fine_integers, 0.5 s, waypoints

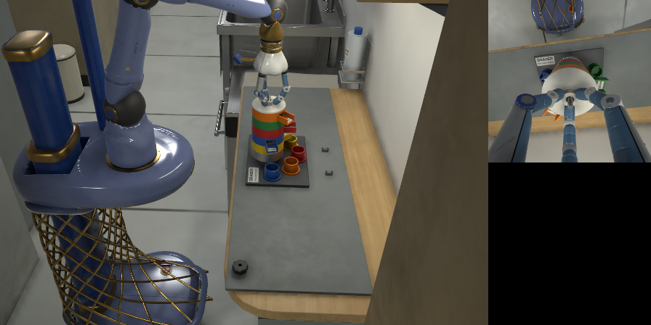R 454 66 1087, 0 0 -100, 60 80 0, 20, tips 0 -18 146, 16 9 147, -15 9 147. Base. Camera 437 -1105 1742, -4 80 -60, 100 5 0
45424,6647,108676,9953,29786,-20,2019,0,-1814,14644,1619,912,14663,-1529,863,14680,0,0,0

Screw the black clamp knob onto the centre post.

45419,6652,108680,9952,29790,-20,4887,0,-3315,14664,2845,1634,14697,-2852,1675,14711,1,-3,0
